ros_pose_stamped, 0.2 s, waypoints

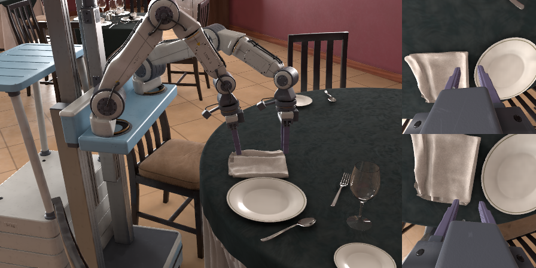R 676 -46 119, 18 5 -98, 24 -97 0, 42. L 833 -20 122, 3 -8 -100, 23 -97 9, 36. Camera 914 -1396 839, -24 87 -44, 97 25 -4
right_pose: {position: {x: 0.6756, y: -0.0463, z: 0.1195}, orientation: {x: -0.988, y: -0.120, z: -0.091, w: 0.012}}
right_gripper: {position: 0.0422}
left_pose: {position: {x: 0.8332, y: -0.0203, z: 0.1216}, orientation: {x: 0.992, y: 0.119, z: 0.010, w: 0.042}}
left_gripper: {position: 0.0360}

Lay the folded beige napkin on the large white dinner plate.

right_pose: {position: {x: 0.6757, y: -0.0463, z: 0.0937}, orientation: {x: -0.988, y: -0.120, z: -0.091, w: 0.012}}
left_pose: {position: {x: 0.8332, y: -0.0203, z: 0.0959}, orientation: {x: 0.992, y: 0.119, z: 0.011, w: 0.042}}
